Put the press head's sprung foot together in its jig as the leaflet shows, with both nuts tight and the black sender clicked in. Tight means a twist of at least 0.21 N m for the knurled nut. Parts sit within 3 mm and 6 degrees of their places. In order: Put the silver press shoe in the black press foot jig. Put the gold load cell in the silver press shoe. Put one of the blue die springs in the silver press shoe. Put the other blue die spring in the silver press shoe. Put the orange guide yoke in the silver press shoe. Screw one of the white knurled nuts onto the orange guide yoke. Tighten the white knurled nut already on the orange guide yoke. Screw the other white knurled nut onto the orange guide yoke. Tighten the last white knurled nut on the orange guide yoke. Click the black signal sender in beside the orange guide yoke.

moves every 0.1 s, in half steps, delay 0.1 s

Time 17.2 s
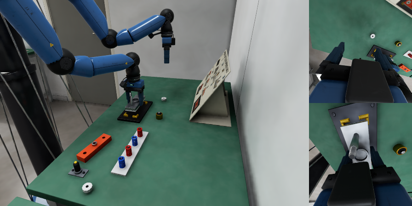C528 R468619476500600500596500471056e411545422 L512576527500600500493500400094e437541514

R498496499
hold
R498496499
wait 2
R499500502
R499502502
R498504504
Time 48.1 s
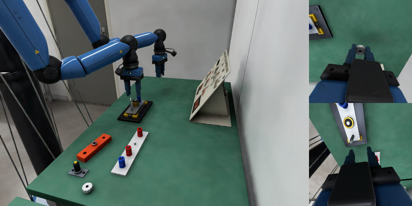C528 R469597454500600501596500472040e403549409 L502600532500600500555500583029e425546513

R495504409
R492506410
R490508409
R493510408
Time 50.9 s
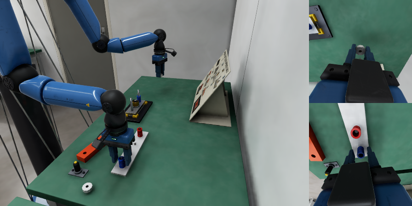C528 R464624377500600500596500472040e388552398 L502600532500600500555500583029e425546513

hold
hold
R500500500
hold
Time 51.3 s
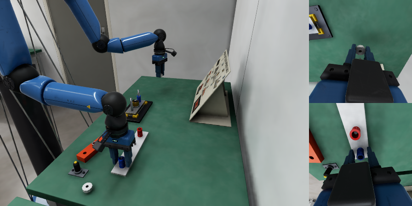C528 R465625377500600500596500472040e389552398 L502600532500600500555500583029e425546513

R500500500500500500460
hold
hold
hold
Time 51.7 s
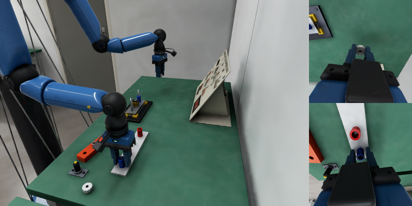C528 R465626377500600500596500471033e389552398 L502600532500600500555500583029e425546513

hold
hold
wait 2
R500482500
R500462500
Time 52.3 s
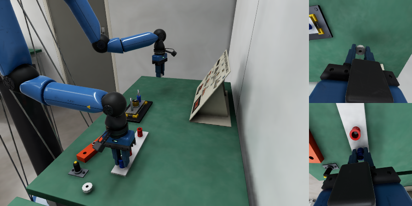C528 R465626377500600500596500472021e389552398 L502600532500600500555500583029e425546513

R499444502
R500432504
R500428515
R500434530
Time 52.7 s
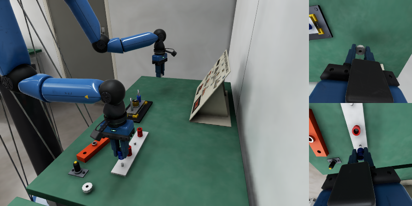C528 R465616377500600500596500471021e387552398 L502600532500600500555500583029e425546513

R498452551
R499470569
R501482576
R500486578
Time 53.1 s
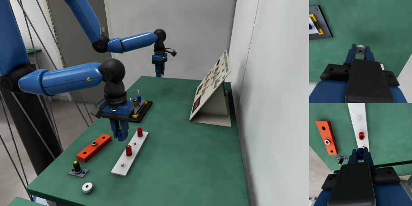C528 R465603386500600500596500471021e385552399 L502600532500600500555500583029e425546513

R498488577
R496488578
R497488579
R499486580
